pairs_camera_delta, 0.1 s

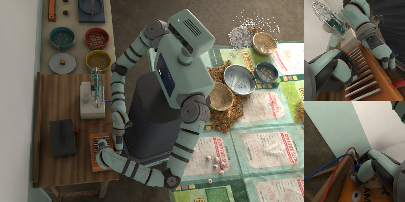R -195 271 1468, -40 64 66, 25 77 -59, 0, tips 16 34 89, 16 42 90, 5 38 52. L -242 238 1381, -16 45 88, 35 86 -37, 0, tips 14 -34 86, 16 -44 87, 6 -36 61. Base. Camera 1469, 20 -45 -87

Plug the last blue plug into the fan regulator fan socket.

R: position x=-6 y=+1 z=-1 rotation rx=+0.1 ry=+0.1 rz=-0.1 thumb thumb_x=+1 thumb_y=+14 thumb_z=-9 index index_x=+2 index_y=-12 index_z=-8 middle middle_x=+0 middle_y=-1 middle_z=+1 | L: position x=+3 y=+6 z=+12 rotation rx=-0.4 ry=+0.5 rz=-0.1 thumb thumb_x=+1 thumb_y=+3 thumb_z=+3 index index_x=-1 index_y=-4 index_z=+4 middle middle_x=+0 middle_y=+0 middle_z=+0 | base forward=+0 left=+0 turn_left=+0.0
